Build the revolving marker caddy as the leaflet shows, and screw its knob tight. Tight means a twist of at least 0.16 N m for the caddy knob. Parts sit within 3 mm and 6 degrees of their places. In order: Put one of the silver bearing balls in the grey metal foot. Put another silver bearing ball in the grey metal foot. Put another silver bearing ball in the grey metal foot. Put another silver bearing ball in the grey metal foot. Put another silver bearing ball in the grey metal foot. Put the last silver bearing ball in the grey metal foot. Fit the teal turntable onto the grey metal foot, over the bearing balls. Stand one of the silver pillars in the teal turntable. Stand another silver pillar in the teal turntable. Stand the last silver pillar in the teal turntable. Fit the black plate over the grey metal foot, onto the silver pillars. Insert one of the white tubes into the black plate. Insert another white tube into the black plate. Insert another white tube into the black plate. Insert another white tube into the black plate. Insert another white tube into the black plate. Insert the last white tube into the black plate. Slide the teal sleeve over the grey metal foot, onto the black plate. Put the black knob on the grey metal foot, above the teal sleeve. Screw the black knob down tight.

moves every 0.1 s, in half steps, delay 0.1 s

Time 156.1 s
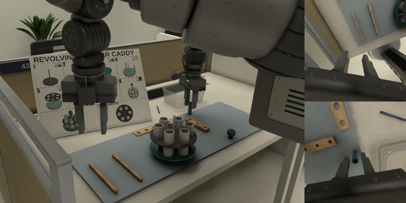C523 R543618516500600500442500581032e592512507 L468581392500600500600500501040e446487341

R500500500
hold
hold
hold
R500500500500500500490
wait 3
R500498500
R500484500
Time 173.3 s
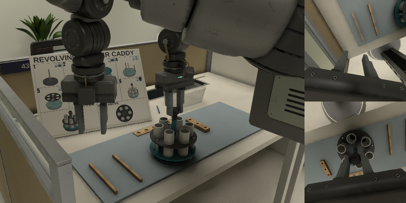C523 R520591442505600492419500442028e559496483 L468581392500600500600500501040e446487341

R501506502502500499500
hold
hold
R500500500500500500500
hold
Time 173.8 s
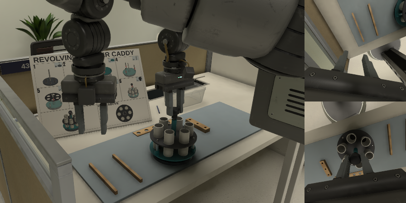C523 R520591442505600492419500442028e558496482 L468581392500600500600500501040e446487341

hold
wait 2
R500500500500500500516
hold
hold
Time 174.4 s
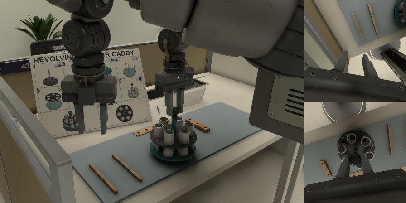C523 R520591442505600492419500442028e558496482 L468581392500600500600500501040e446487341

hold
hold
R500492500
R500482500
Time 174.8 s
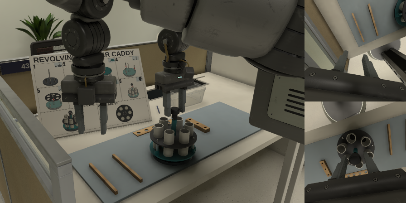C523 R520591442505600492419500442044e558496482 L468581392500600500600500501040e446487341

R500468500504500502500
R500460500506500506500
R500466500509500506500
R501482502512500507500
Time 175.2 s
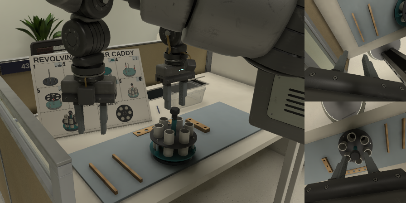C523 R520584442502600496419500442044e559490482 L468581392500600500600500501040e446487341

R500492500509500506500
R500498500
hold
hold
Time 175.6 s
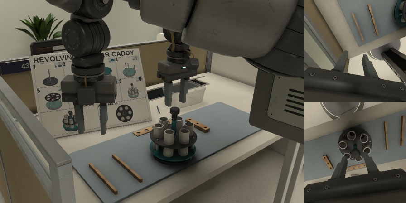C523 R520583442500600500419500442044e559489481 L468581392500600500600500501040e446487341

R500508500
R500518500
R500526500
R500528500
R501526502
